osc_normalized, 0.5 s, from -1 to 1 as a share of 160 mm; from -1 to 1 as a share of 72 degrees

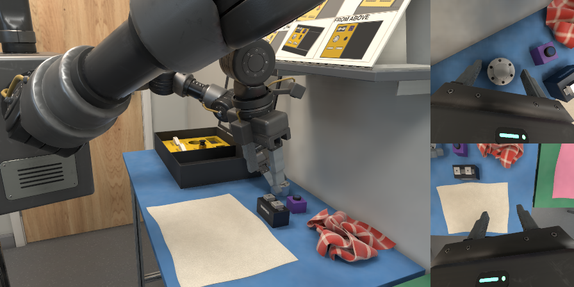R 397 -379 212, 26 0 -97, 0 -100 0, 60. L 674 -151 33, 34 -46 -82, -81 -59 0, 85. Base. Camera 24 -784 434, 52 80 -30, 84 -54 1

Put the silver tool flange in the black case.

[0.000, 0.000, 0.000, 0.000, 0.000, 0.000, -0.10, -0.004, -0.001, -0.011, 0.001, 0.002, -0.001, 0.25, 0.000, 0.000, 0.000]
